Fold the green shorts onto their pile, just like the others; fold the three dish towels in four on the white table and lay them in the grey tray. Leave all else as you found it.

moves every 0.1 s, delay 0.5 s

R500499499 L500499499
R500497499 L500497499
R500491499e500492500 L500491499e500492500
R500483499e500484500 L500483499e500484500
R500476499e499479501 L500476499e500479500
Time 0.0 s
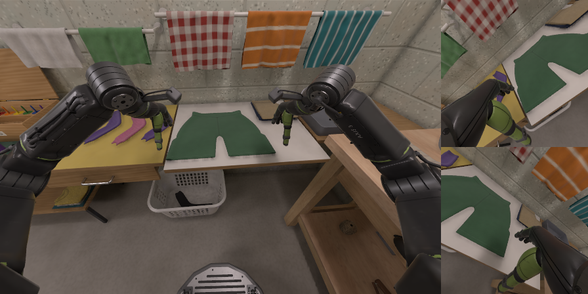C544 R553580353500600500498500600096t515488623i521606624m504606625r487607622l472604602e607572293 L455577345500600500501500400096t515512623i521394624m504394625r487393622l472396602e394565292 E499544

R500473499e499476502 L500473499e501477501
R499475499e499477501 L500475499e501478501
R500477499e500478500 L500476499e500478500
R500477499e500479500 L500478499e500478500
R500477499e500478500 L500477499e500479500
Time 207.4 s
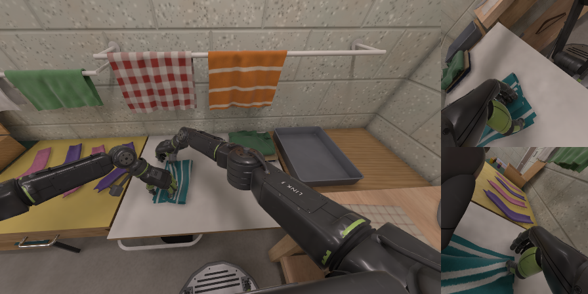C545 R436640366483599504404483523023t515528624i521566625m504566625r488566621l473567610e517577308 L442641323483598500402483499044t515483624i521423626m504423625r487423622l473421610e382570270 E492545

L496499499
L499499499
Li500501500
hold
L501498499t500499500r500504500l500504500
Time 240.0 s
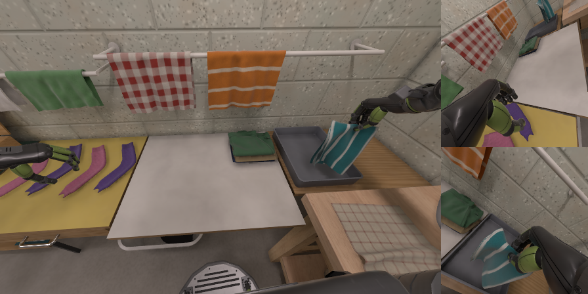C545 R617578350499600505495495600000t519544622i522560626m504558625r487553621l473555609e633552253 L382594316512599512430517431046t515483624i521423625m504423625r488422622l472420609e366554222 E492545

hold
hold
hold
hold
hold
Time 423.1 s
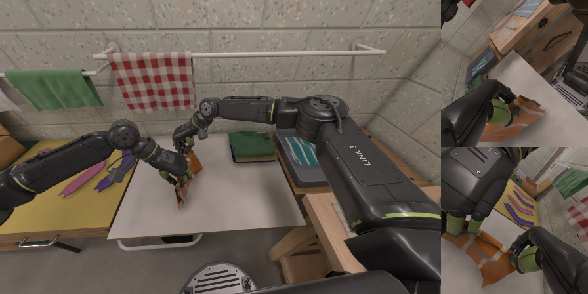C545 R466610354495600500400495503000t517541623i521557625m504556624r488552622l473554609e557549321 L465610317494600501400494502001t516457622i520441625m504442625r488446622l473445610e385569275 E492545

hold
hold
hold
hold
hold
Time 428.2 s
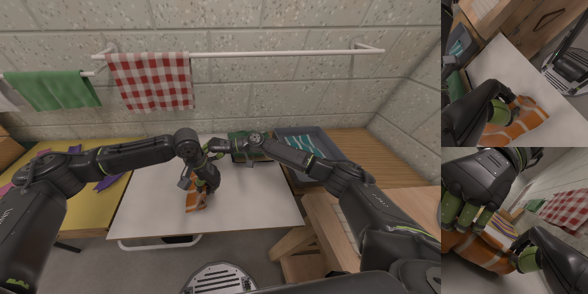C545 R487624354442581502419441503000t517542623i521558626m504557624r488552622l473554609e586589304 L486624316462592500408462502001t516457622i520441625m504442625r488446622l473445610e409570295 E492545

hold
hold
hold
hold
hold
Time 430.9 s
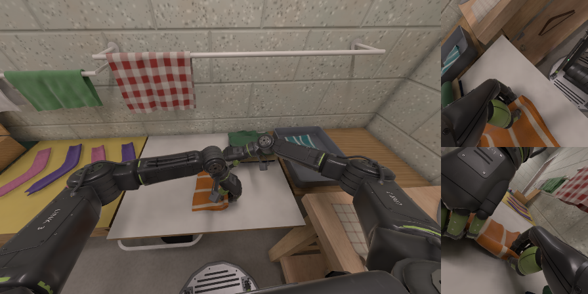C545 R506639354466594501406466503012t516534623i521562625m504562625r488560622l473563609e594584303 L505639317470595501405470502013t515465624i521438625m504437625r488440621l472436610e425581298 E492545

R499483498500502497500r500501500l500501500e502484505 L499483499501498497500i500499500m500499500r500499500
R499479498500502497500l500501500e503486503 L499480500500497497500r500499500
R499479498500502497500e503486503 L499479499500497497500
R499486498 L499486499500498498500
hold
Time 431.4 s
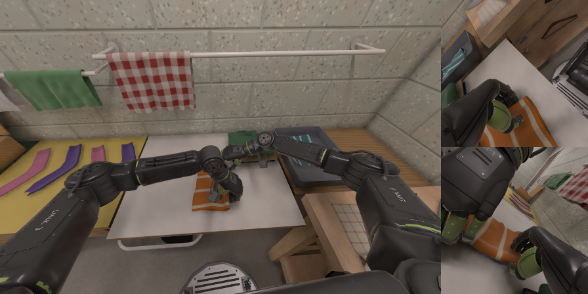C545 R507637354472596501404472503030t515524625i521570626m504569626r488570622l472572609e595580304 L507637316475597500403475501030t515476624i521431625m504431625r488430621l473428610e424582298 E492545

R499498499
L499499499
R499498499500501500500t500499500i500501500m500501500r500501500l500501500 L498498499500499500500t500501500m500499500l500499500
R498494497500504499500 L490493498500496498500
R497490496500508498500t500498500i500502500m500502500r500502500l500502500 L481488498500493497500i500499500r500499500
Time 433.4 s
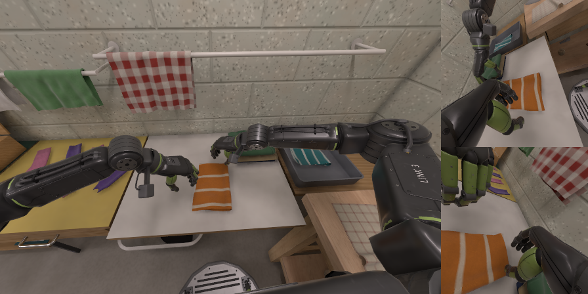C545 R501621353490599507422488561041t515518624i521575625m504575626r487575622l473577609e595557310 L468613316498600499413498450038t515479624i521427625m504426626r487426622l473424610e383572272 E492545

R492501502498517498500t501499500i500501500m500501499l500501500 L463487503503486497500t500502500i500499500r500499500
R493503502498517499500 L465487504503486498500i500499500
R493504502498516499500e479503506 L467486505503487498500i500499500r500499500l500499500
R494505502497515499500e478500506 L469485506504488498500
R495506502497515499500r500501500 L471485507504488498500i500499500m501499500r500499500
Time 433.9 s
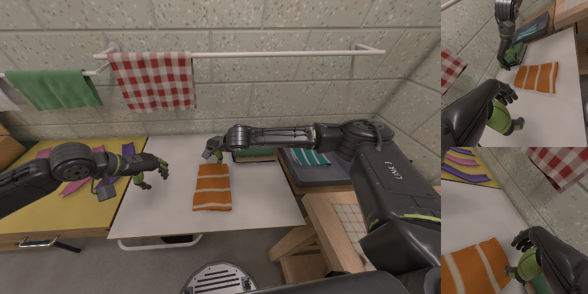C545 R495621355496600505444494583043t514518624i521576625m504576626r487576622l473579609e585561315 L448608318505600505428507431041t515481624i521425625m504425626r487425622l473423610e371566249 E492545

R496507502498514499500 L474486507503488498500
R496506502499513499500 L476485507503489499500t500501500i500499500m500499500r500499500l500499499
R497506501499511500500 L478487507503490500500
R497505501498510500500 L482488506503492499500l500499500
R499502500499506500500 L490492503502495499500
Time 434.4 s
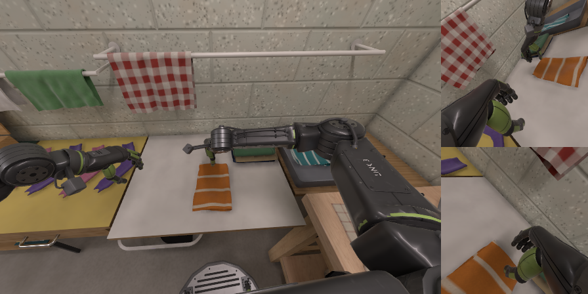C545 R491624356500600500474500597045t515517624i521577625m503577625r487577622l473579609e573562319 L427600321508599513450516415044t515483624i521424625m504424626r487423622l472421610e367560234 E492545

hold
L501499499500500501500
hold
R501499500
hold
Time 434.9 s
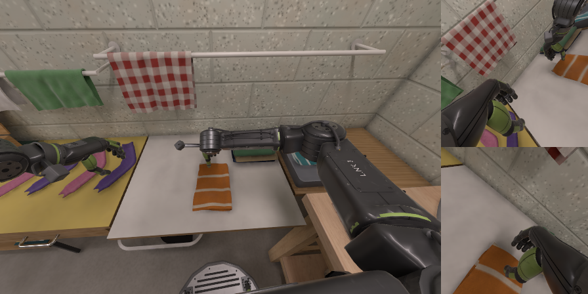C545 R488627357500600496496504600045t515517624i521577625m503577625r487578622l473579609e565565320 L415594326508598520466521408046t514483624i521423625m504423626r487422622l472420609e367557228 E492545

L502499499
R501499499 L503499499
hold
hold
hold
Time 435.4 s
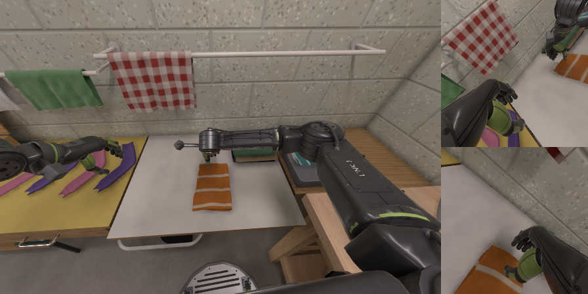C545 R488627357500600497496503600045t515517624i521577625m503577625r487578622l473579609e564565320 L415594326507598520467521408046t514483624i521423625m504423626r487422622l472420609e367556227 E492545

R504503501
R506507502500501500500
R508511503
R508512503500501500500
R507514502
R505514500
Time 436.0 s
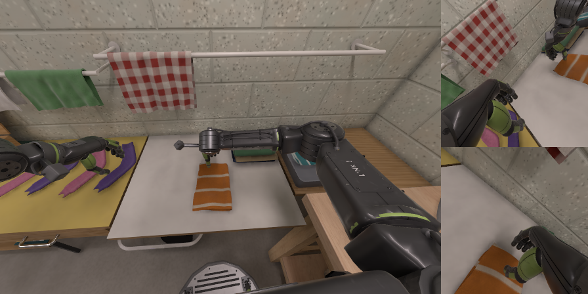C545 R488627357500600497496503600045t515517624i521577625m503577625r487578622l473579609e564565320 L415594326507598520467521408046t514483624i521423625m504423626r487422622l472420609e367556228 E492545

R503514499
R502513499e498505499
R501512498e498504499
R501510497
R501506497
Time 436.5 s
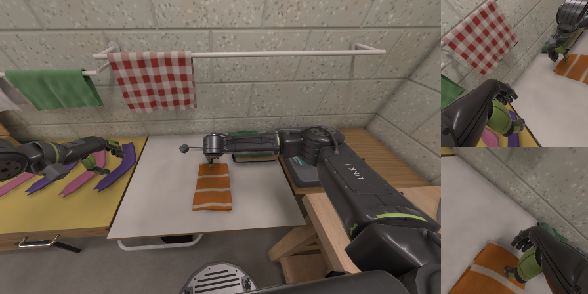C545 R492634359500600496498504600045t515517624i521577625m503577625r487578622l473579609e566568319 L415594326507598520467521408046t514483624i521423625m504423626r487422622l472420609e367556227 E492545

hold
hold
hold
hold
hold
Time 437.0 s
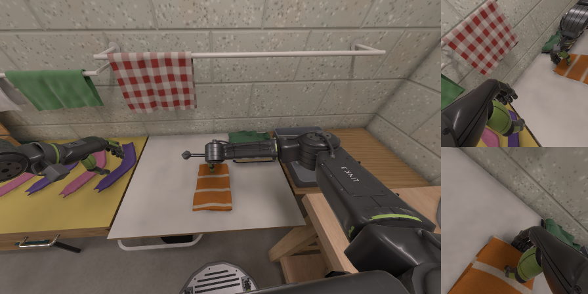C545 R492642359500600496498504600045t515517624i521577625m503577625r487578622l473579609e566572319 L415594326507598520467521408046t514483624i521423625m504423626r487422622l472420609e367556227 E492545

R503498500
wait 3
R500500499
R501501499
R501502499
R501503499
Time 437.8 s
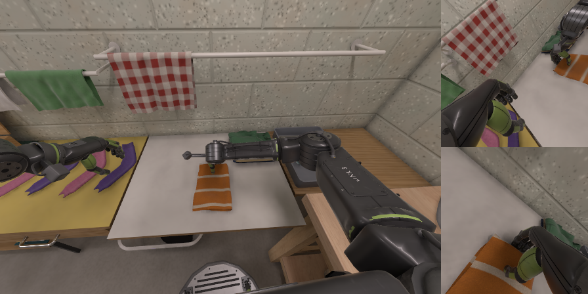C545 R493642359500600496498504600045t515517624i521577625m503577625r487578622l473579609e566572318 L415594326507598520467521408046t514483624i521423625m504423626r487422622l472420609e367556227 E492545

R501503499
R501503499
R501502499
R501503498
R501503498499501500500t500502500i500499500r500494500l500494500
R502503497t500508499i500496499m501499500 L501499500
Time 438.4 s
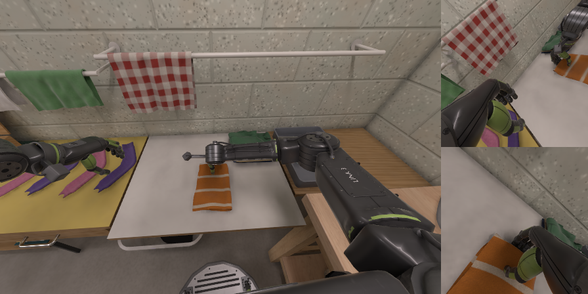C545 R493643359500600496498504600045t515517624i521577625m503577625r487578622l473579609e566573318 L415594326507598520467521408046t514483624i521423625m504423626r487422622l472420609e367556227 E492545

R502503496t501514498i500492499m501497500
R502503495t502521496i500488498m500495499
R502503496t501516497m500495499r500498500l500498500
R502503496t501515496i500491498m500493499r500496500l500496500
R502502496t501510497i500493499m500493500r500495500l500495500
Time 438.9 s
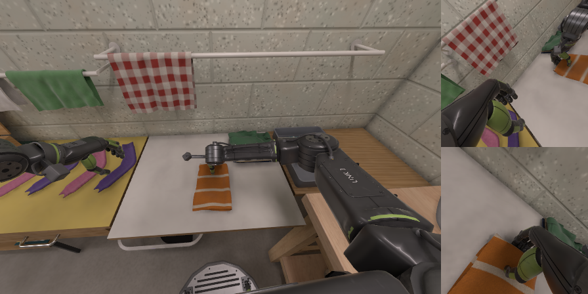C545 R492643359500600497498503600045t515517624i521577625m503577625r487577622l473578609e565574319 L415594326507598520467521408046t514483624i521423625m504423626r487422622l472420609e367557228 E492545

R502502496t501509498i500493499m500493500r500495500l500495500
R501502496m500495500r500495500l500496500
R501502495t500505499i499494499m500496500r500495500l500496500
R501502494t500506498i499493499m500496500l500496500
R502503495t500507498m500496500r500497499l500496500
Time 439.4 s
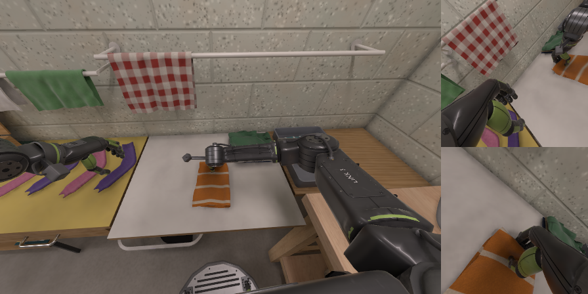C545 R493644357500600496498504600013t516539620i521563623m504570623r487569622l473571609e566574318 L415594326507598520467521408046t514483624i521423625m504423626r487422622l472420609e367557228 E492545

R502503496i500492498m500496499r500497499
R502503495t500508497i500492498m500495499r500497500l500497500
R502503494i500491498r500497500
Rt500508497r500497500l500498500
R502503495t501509497i500491497m500496499l500498500
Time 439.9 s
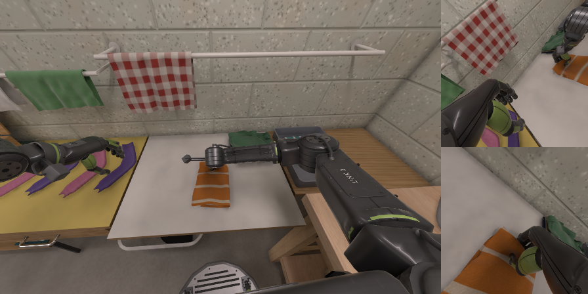C545 R492644356500600496498504600004t517543620i520561624m504564624r487563622l473565609e566574318 L415594326507598520467521408046t514483624i521423625m504423626r487422622l472420609e367557228 E492545

R502503494t501510496i500490497m500495499r500498500
R501503494r500498500l500498500
R501503495r500498500
R501503495t500511496i499489497m501495499r500498500
hold
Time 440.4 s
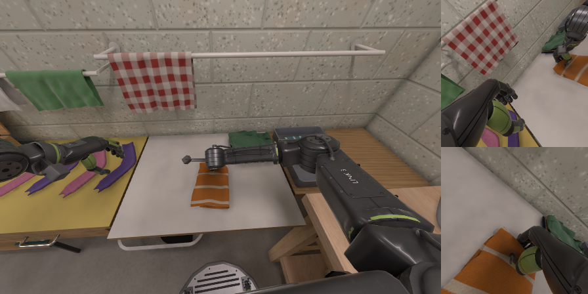C545 R493644355500600497498503600002t517544620i521559624m504561624r487559622l473560609e566574318 L415594326507598520467521408046t514483624i521423625m504423626r487422622l472420609e367557228 E492545

Ri499489496l500499500
Rt500513495i499488496m500495498r500498499l500498500
hold
hold
R502498497500500500500i500487496r500498500
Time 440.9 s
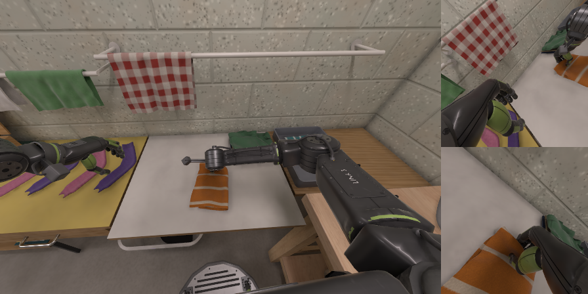C545 R493643354500600497498503600001t517544621i521559625m504559625r487557622l473558609e567575318 L415594326507598520467521408046t514483624i521423625m504423626r487422622l472420609e367557228 E492545

R502491496
R501484496501499500500m500495498
R501479497502499500500t501514494m500494498r500498500l500499500
R501478496502500500500
R501477496i499487495
R501476495501500500500e500485503
R501476494502500500500e500485503
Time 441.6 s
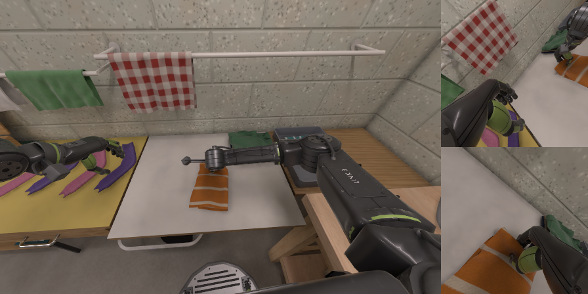C545 R493642353500600497498503600000t517543622i521559626m504559625r487555622l473556609e567574318 L415594326507598520467521408046t514483624i521423625m504423626r487422622l472420609e367557228 E492545

R501476494
R501477493501500500500
R501478493
R501480493501500500500t500515494
R501483493
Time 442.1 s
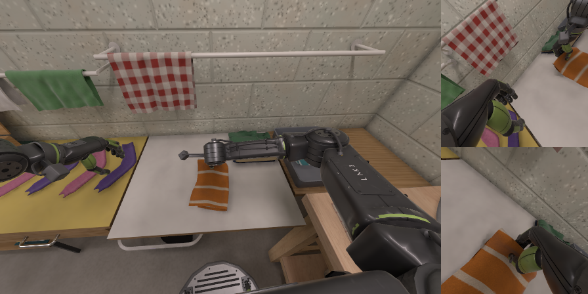C545 R493631351500600499498501600000t517543622i521558626m504558625r487553622l473555609e569568319 L415594326507598520467521408046t514483624i521423625m504423626r487422622l472420609e367557228 E492545

R501485494l499499500
R501490496m501494498r500499500
R501496498i499486495
Rm501493497
Rm500493497
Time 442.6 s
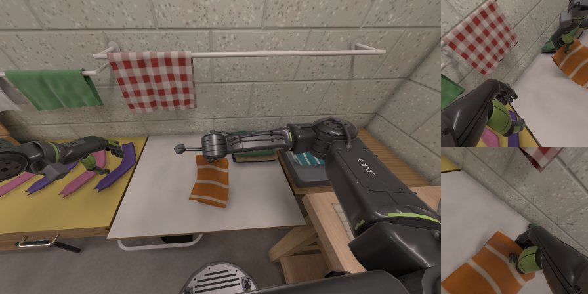C545 R492619348500600502498498600000t517543622i521559626m504558625r487553622l473555609e570562320 L415594326507598520467521408046t514483624i521423625m504423626r487422622l472420609e367556228 E492545

Rt501516493l500499500
hold
hold
R501486498501500500500
R502472497
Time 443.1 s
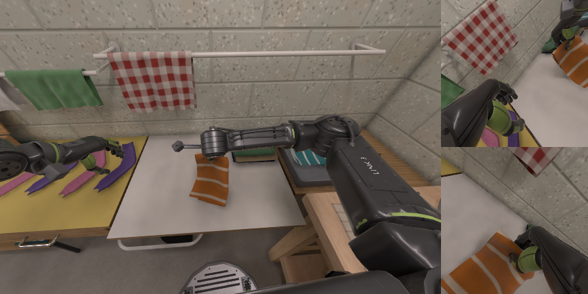C545 R493615347500600502498498600000t517543622i521559626m504558626r487553622l472554609e570561320 L415594326507598520467521408046t514483624i521423625m504423626r487422622l472420609e367557228 E492545

R503464496502500500500r501499500e502478501
R503464496
R504464496501500500500
R504465497
R506467497501500500500
R507470498
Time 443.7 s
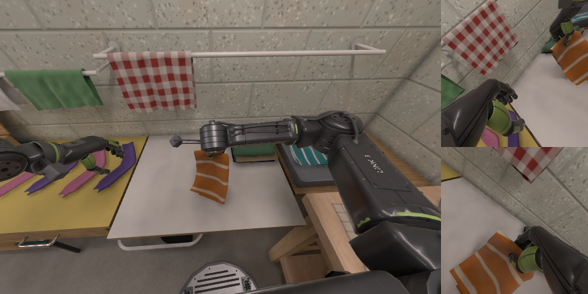C545 R493608346500600503498497600000t517543622i521559626m504558625r487552622l472554609e570558320 L415594326507598520467521408046t514483624i521423625m504423626r487422622l472420609e367556228 E492545

R512473499
R519475499
R530477499e527488491
R540479499e537489486
R548481500
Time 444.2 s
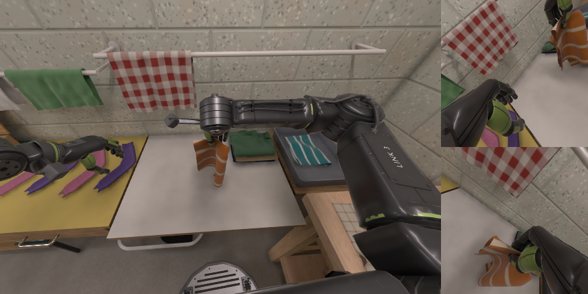C545 R495589345500600506498494600000t517543622i521559626m504558625r488552622l472554609e572548319 L415594326507598520467521408046t514483624i521423625m504423626r487422622l472420609e367556228 E492545

R552485500
R551489500
R548493499
R547496500
R547497501
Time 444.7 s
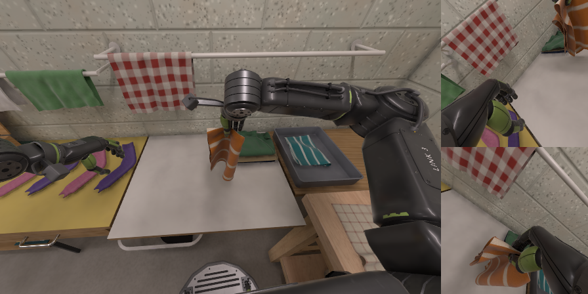C545 R507579345500600506498494600000t517543622i521559626m504558625r488552622l472554609e584542315 L415594326507598520467521408046t514483624i521423625m504423626r487422622l472420609e367557228 E492545

R547498501e535506466
R548498500e531503464
R548497501
R547498502500499500500
R546499502
